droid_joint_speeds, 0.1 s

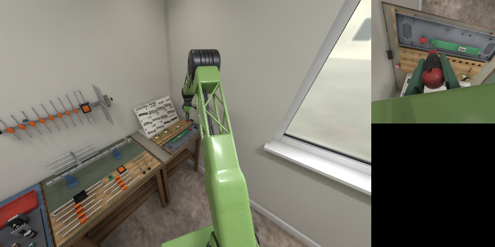R joints 7 44 86 -1 50 114, 944 -118 162, 0 -1 -100, -86 51 0, 32. Torso joints 615. Base. Camera 24 170 760, 79 -23 -56, -28 -96 0

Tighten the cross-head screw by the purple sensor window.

[0.00, -0.01, -0.05, 0.00, 0.07, 0.20, 1.00, 0.000, 0.000, 0.000, 0.00]
